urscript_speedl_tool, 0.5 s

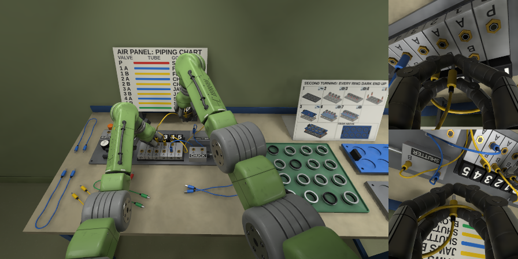R -29 532 597, -7 98 20, -93 1 -37, 0, tips 18 -5 147, 18 6 148, -18 12 147, -18 -13 147. L -179 657 559, 22 93 30, -89 7 45, 0, tips 18 7 146, 18 -6 146, -18 -13 147, -18 10 147. Base. Head 0 46. Camera 741, 0 72 70, 100 0 0

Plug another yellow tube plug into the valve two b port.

speedl(in_tool([0.000, 0.000, 0.000, 0.00, 0.00, 0.00]), a=5) # right
rq_move(255) # right
set_thumb([0.000, 0.000, 0.000]) # right
set_index([0.000, 0.000, 0.000]) # right
set_middle([0.000, 0.000, 0.000]) # right
set_ring([0.000, 0.000, 0.000]) # right
speedl(in_tool([0.005, 0.001, 0.018, 0.00, 0.00, 0.00]), a=5) # left
rq_move(255) # left
set_thumb([0.000, 0.000, 0.000]) # left
set_index([0.000, 0.000, 0.000]) # left
set_middle([0.000, 0.000, 0.000]) # left
set_ring([0.000, 0.000, 0.000]) # left
set_base([0.000, 0.000, 0.000])
set_head([0.00, 0.00])
